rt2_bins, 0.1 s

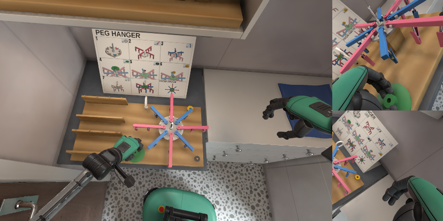R 451 -69 348, -1 -1 -100, 87 50 -2, 40, tips 15 19 124, 23 74 125, 7 74 125, -10 41 66, -22 39 60. L 346 325 41, -4 -6 -100, -92 39 1, 18, tips 16 -31 123, 23 -64 124, 6 -64 123, -10 -40 62, -21 -39 56. Base. Camera 256 215 747, 40 2 -92, 18 -98 6

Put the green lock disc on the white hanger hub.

0 128 128 128 128 128 128 149 128 128 128 128 128 128 128 128 128 128 128 128 128 128 128 128 128 128 128 128 128 247 127 127 128 128 129 128 128 128 128 128 128 126 128 128 128 128 128 128
